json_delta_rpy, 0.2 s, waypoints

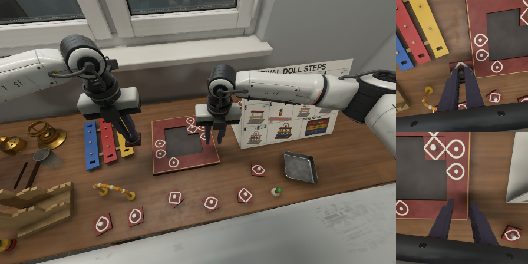R 444 -133 84, 1 0 -100, -14 -99 0, 32. L 462 136 163, 0 0 -100, 0 -100 0, 11. Base. Head -11 54. Camera 141 -14 582, 57 -11 -81, -20 -98 0

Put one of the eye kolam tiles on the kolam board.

{"right": {"position": {"x": -36.7, "y": -25.8, "z": -1.2}, "rotation": {"roll": -0.1, "pitch": 0.5, "yaw": -2.5}}, "left": {"position": {"x": 7.2, "y": -31.3, "z": -10.3}, "rotation": {"roll": 0.0, "pitch": 0.0, "yaw": -0.3}, "grip": 0.06}}
